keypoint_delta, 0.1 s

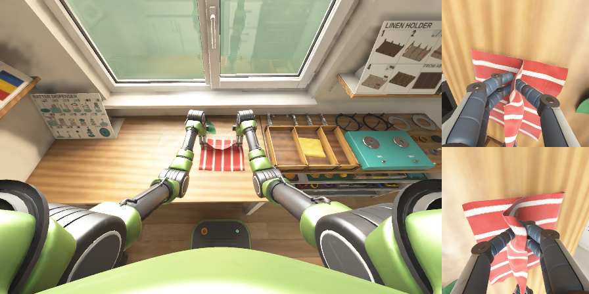R 106 793 513, -8 94 -34, 3 -34 -94, 0, tips 0 -3 146, 12 5 146, -12 6 147. L -104 793 512, 8 94 -34, 4 34 94, 0, tips 0 5 147, 12 -12 148, -12 -10 149. Base. Head 0 58. Camera 1636, 0 85 53, 100 0 0

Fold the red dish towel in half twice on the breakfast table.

R501514508500498494500497494t500530479i500475486m500476486 L499514507501498496501498497t500485493i500513495m500514494 B500500500
